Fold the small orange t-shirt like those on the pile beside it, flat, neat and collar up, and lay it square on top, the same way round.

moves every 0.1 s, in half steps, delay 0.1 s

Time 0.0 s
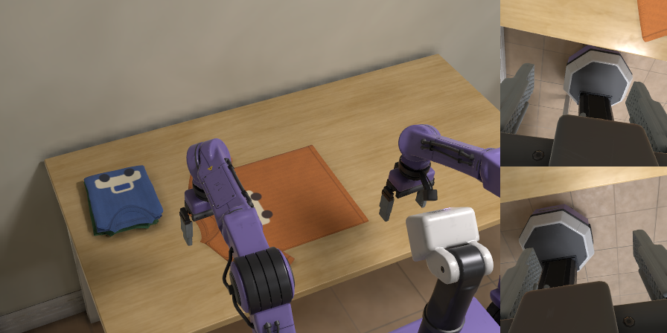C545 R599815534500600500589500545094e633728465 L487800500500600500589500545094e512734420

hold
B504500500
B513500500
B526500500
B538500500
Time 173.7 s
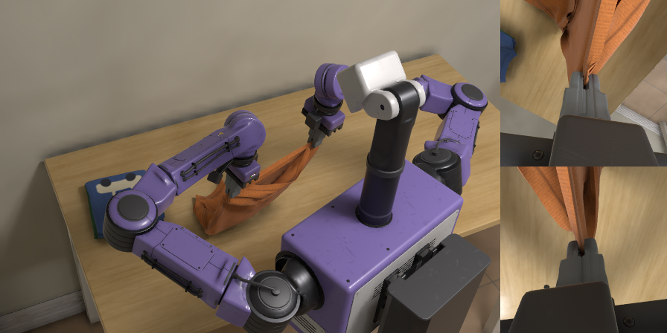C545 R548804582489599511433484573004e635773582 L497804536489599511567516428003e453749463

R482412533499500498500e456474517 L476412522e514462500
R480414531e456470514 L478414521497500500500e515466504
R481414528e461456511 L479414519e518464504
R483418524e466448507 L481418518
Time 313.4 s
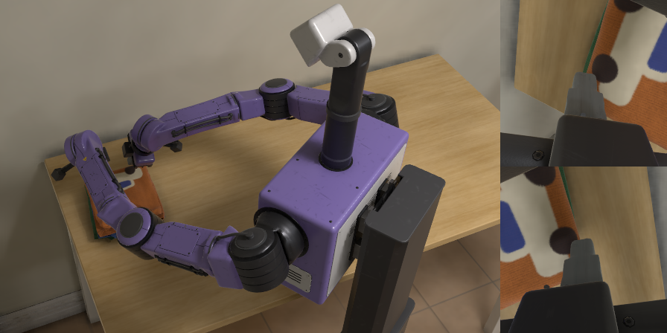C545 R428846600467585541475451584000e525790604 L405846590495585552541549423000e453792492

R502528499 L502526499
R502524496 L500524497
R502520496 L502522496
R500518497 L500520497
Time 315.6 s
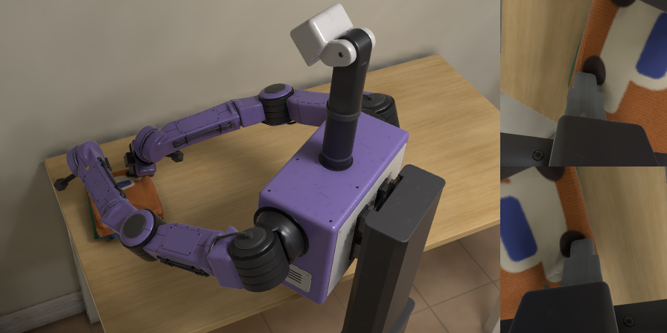C545 R429854599467585541475451583000e525793603 L405854590495585552541549423000e454794492

R498480501 L498480501
R500478500 L498478501
R500474500e500496503 L500474503
R500472500e500496503 L501472502
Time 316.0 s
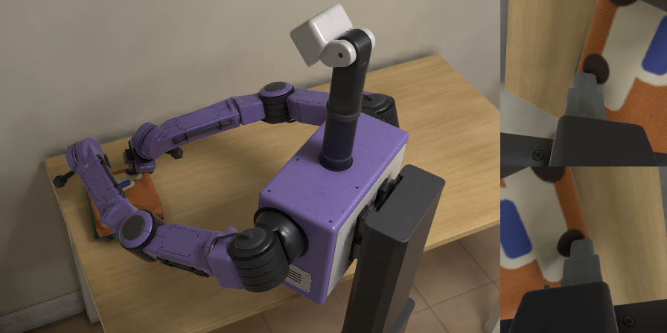C545 R428850599467585541475451583000e525792603 L405850590495585552541549423000e454794492

R500468500e501494504 L500468500
R500464500 L500464497
R502458499 L500458497
R504454495499500498514 L501456494500500500514
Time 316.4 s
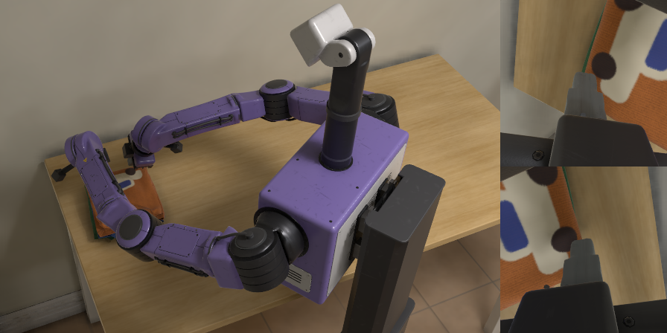C545 R428845599467585541475451583000e526791604 L405845590495585552541549423000e452792490

R510460490498500497512 L500462486497500500512
R520472483495500493524 L499472474493500500511
R531480475494500492500e510500510 L497480461490502500500
R538480471493500490511e511502512 L492480451488502501515
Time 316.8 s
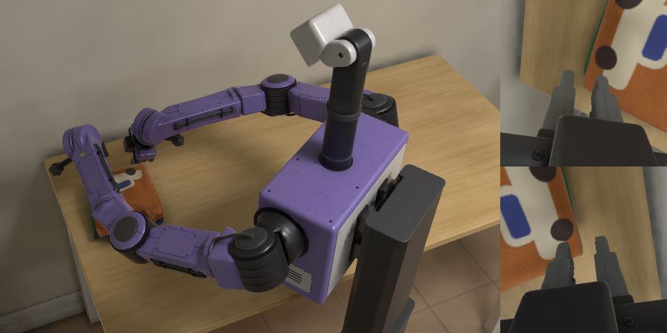C545 R431838597469587539474453584024e526788606 L405838587495587550541547422023e450790487

R544478466492500489500e512500514 L491478443487502502500
R549476462491498487512e510494515 L492474437484500502512
R553474457490498485500e510490515 L491472433482500503500e484490460
R556472455488498484512e509488513 L492470430481502501511e485488462
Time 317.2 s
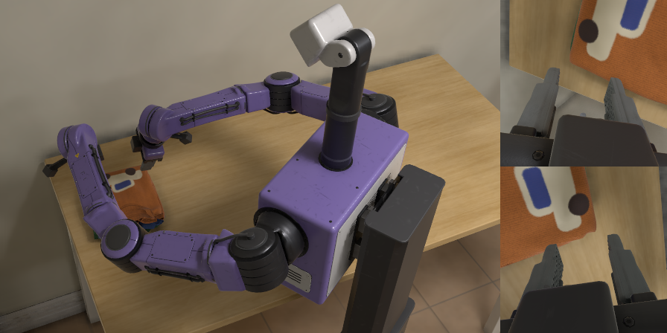C545 R438834591474590534471459586047e528787608 L403834577494590543540541418047e446789480

R558472454488500484500e508486514 L491472428481502501500e485486462
R558470454488500484511e506484513 L491472428481502501512e485482462
R556472455488500484500 L491472428481502501500e486482466
R554472459488498484512 L490472431481502501512e488480466
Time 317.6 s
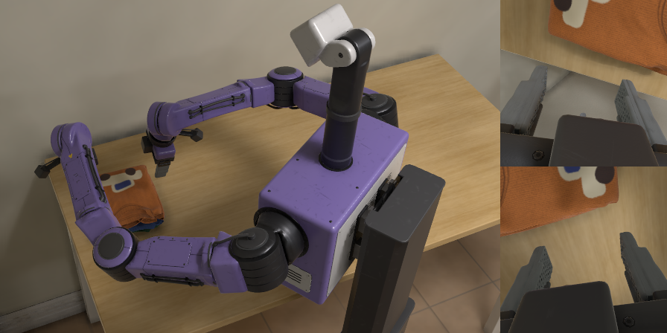C545 R448829584482594528467467589070e530785611 L402830565493594533538533414070e444787473

R551474461488498486500 L492474437481502501500e492482469
R546478465489500488512 L494476443484502502512e491484474
R540482469492500489500 L494480450486500500500
R533484474493500490500 L493482459488500501500
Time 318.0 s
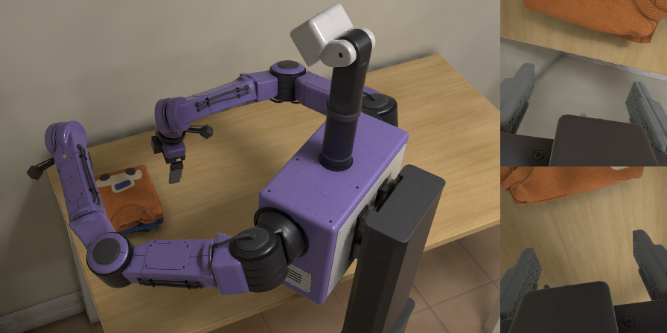C545 R457825577488597522464476590094e531782613 L401825554492597523537525410094e442784467

R522488482 L496488473
hold
hold
hold
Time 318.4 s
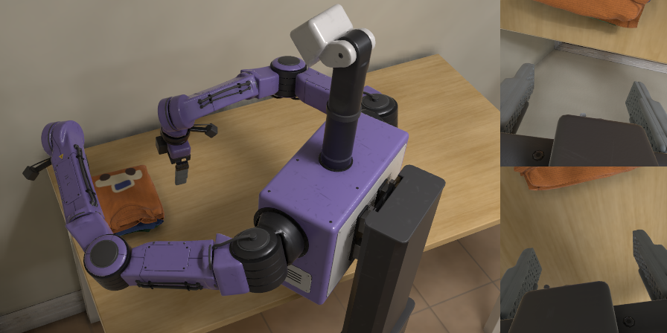C545 R460823574492598519463479591094e531779614 L400823549492598520537521410094e441782464

hold
R490508503497500500490 L504506512503500498487
R479514505496500501480 L506512523505500497473
R467522509494500502500 L511522536507500493500
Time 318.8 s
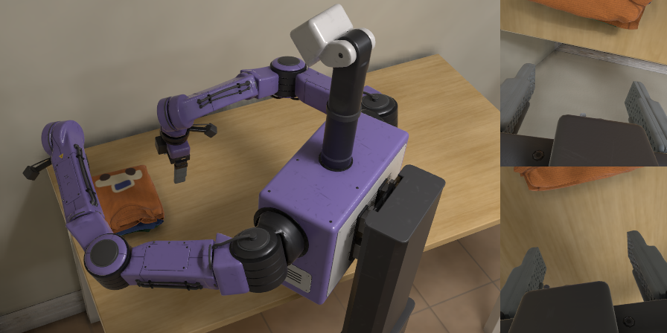C545 R459824574492598519463480591074e531779614 L400824550493598520537522410076e441782465

R459526512492500503490e494530485 L513526542509500491487
R452530515491500504500e492534481 L516530550511500492500e510520532
R449532514489498505490e491534480 L515530553511498492487e513522535
R446534514489498505500e488530476 L519532558513498491500
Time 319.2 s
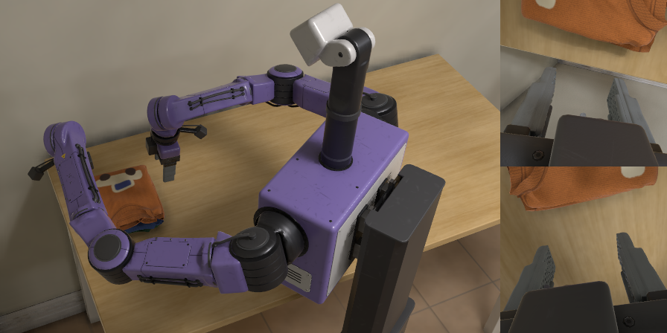C545 R452828576491599514463484592054e529784611 L402828558497597525538524411041e442784469

R444536515489498505490e487528475 L520534559513498491486
R443536516489500505500e485524472 L518534560513500491500
R446536517489500505490 L516532557513500491487
R447530515489500505500 L517530554513498491500
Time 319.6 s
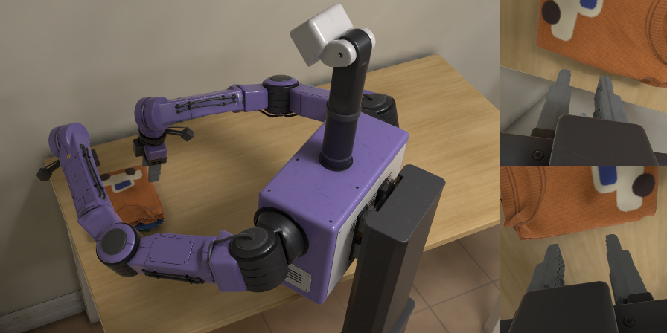C545 R442835579489599507463489592034e527788606 L405834568503595532541528413014e445787477

R453528514489500505490 L516528550511498492486
R458524510492500506500 L513524542511498495500
R465522510493500505500 L510522535509500496500
R476526505 L508526521
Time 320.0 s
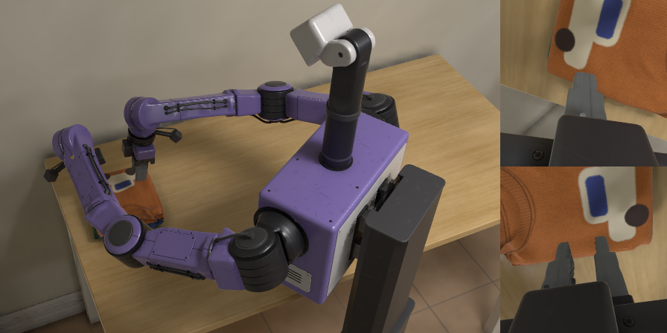C545 R434840581487599501463494593024e523790602 L408839577507592539543532416000e448789483

R488532504e501518487 L503532510
R497538500 L502536503
R500538500 L500538500
R500538500 L500538500
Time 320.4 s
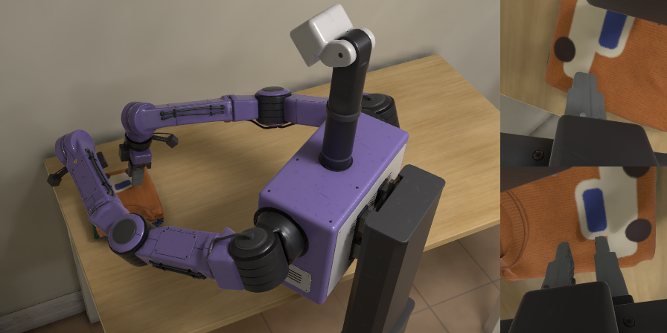C545 R432845582486599500463495593024e522792599 L409844579508591540543533416000e449790486

R500536500 L500536500
R500532500 L500532500
R500528500 L500528500
R500522500 L502524499e507514507
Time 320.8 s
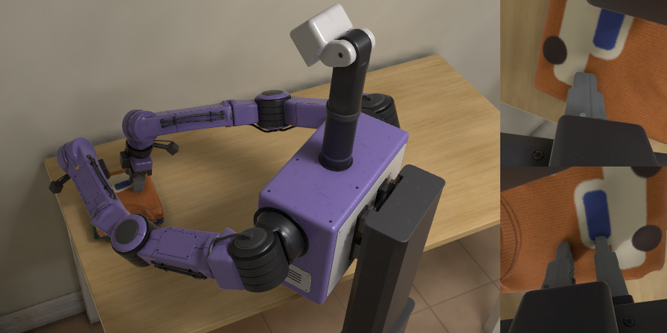C545 R432851582486599500463495593024e522794598 L409851579508591540543533416000e450792487

R502520499 L500518500
R502514499 L500514500
R500512500 L500510500
hold
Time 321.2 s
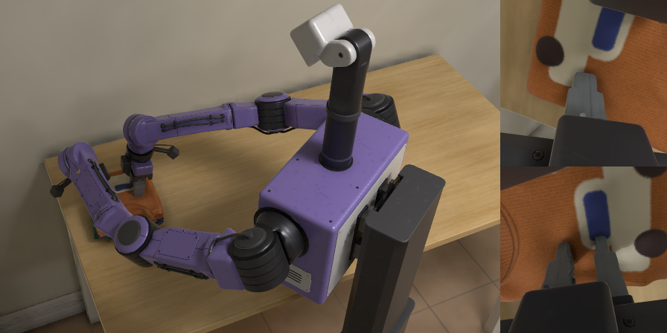C545 R432854582485599500463495593024e523795597 L409854579508591540543533416000e452794488

hold
hold
R500498500 L500498500
R500492500 L500492500
R501484502e502500503 L500484500
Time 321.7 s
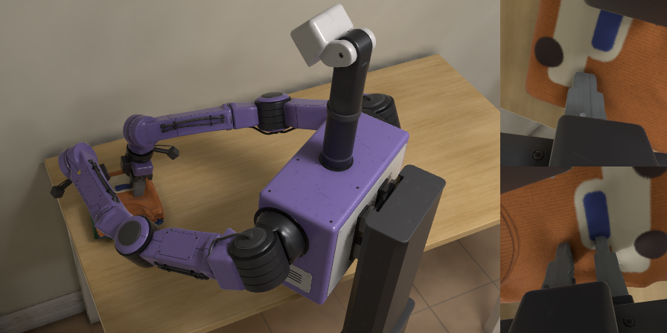C545 R432855582485599500463495593024e522795597 L409854579508591540543534416000e452794488

R501478502e503498505 L500476500
R500470500e501494504 L500468500
R500462500e502490506 L500462500
R500456500 L500456500
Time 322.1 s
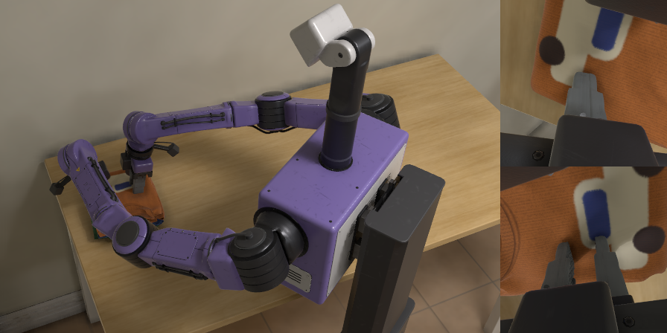C545 R432851582486599500463495593024e523794598 L409851579508591540543533416000e451793487

R500454500 L500452500
R500448500 L500448500
R502446499500500500509 L499448498500500500514
R512456496503500500500 L498458487498500501512e490492485
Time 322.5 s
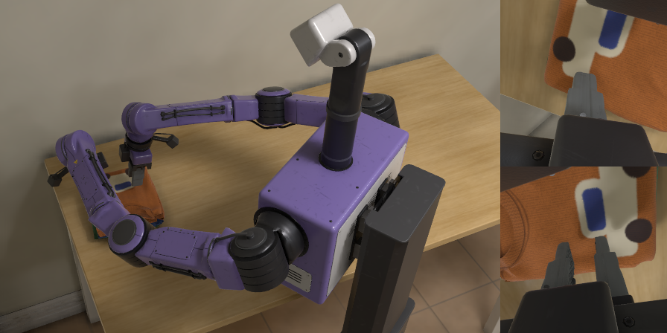C545 R432843582485599500463495593024e522791599 L409843579508591540543534416000e449790485

R522468489504500499508 L494468475497500502514
R536476485509500499500e514502520 L492474461496500505500
R543474482510500497509 L490474451495500506512
R550470477512500499500 L489470444496500508500
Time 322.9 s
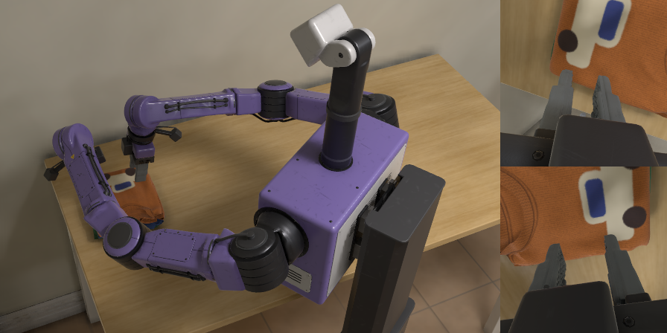C545 R435837581485599502463492593041e524789603 L408836575506592539543533416023e447789481

R556466475513500498509 L488468438494500509511
R559464473513502498500e516484526 L487464433494500509500e485494437
R564462472515502497508e513480522 L486462429493502510512e488492438
R564462472515502497500e511476522 L485462427493502510500e490490438
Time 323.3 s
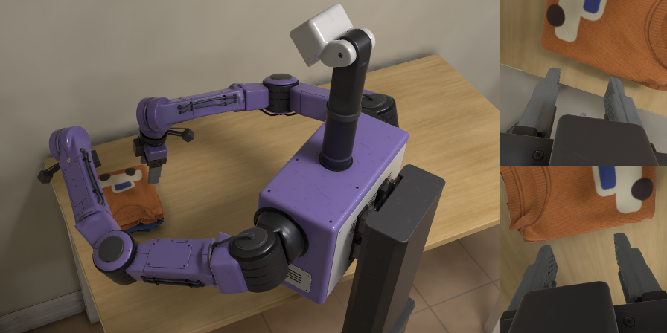C545 R444831576485598510463485592059e527787608 L406831565501593536541533415047e443788471

R564460472515500497509e507466520 L485462427493500510512e492486437
R562462473515500497500e504462517 L485464430493500510500
R560464474515500497509e503458515 L484464433494500509512
R556466475512502496500e501456512 L485466437494500509500
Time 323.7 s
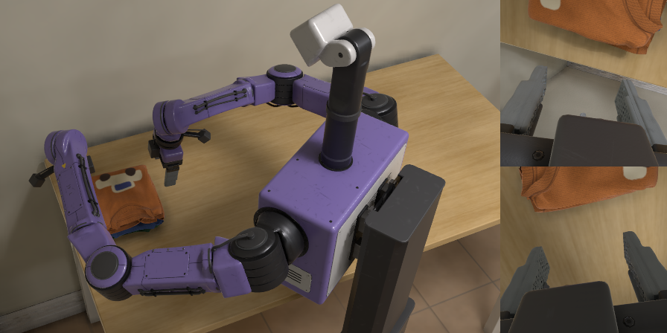C545 R455824571486597519464477590076e529783611 L403824552495594533539532414071e442786460

R550468477512502496509e497456507 L488470442496500508512
R543472482509502496500 L490474451495500506500
R536478485508500497500 L491480460495500506500
R523486491506500498500 L494486475
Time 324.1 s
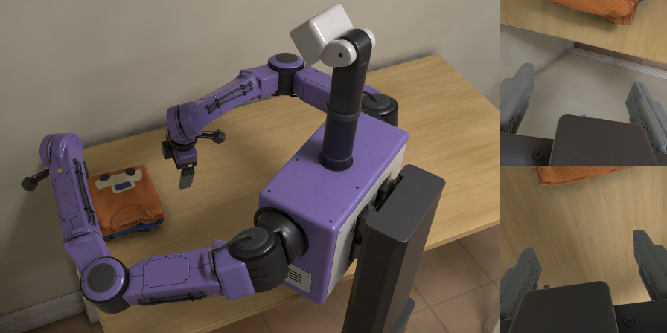C545 R464819567488596526464471589094e529775613 L401819542490595530537532413094e441783451

R512494496
hold
hold
hold
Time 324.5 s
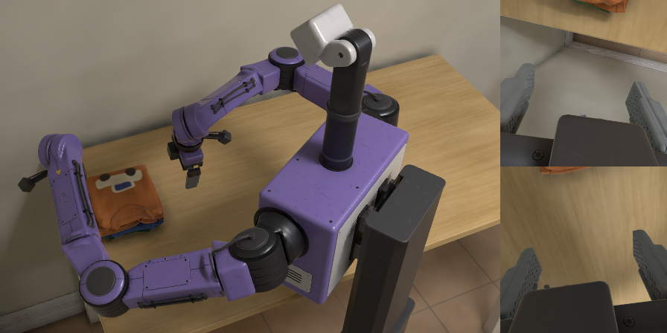C545 R467817566488595529464469588094e529772613 L400817539488595529536531412094e441782449

hold
hold
hold
hold
